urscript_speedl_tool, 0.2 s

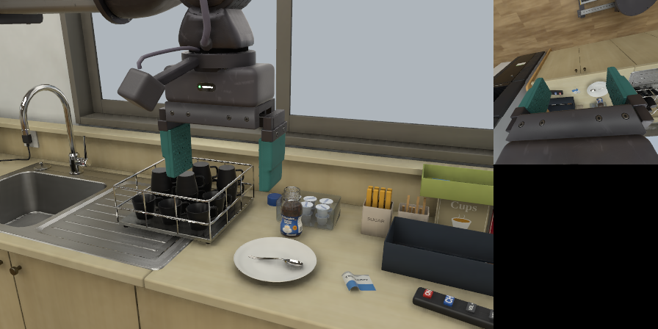R -27 145 410, 0 100 0, -92 0 40, 94. Camera 565, -1 33 95, 100 2 0

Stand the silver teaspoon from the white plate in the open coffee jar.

speedl(in_tool([0.000, 0.001, 0.066, 0.00, 0.00, 0.00]), a=5)
rq_move(0)
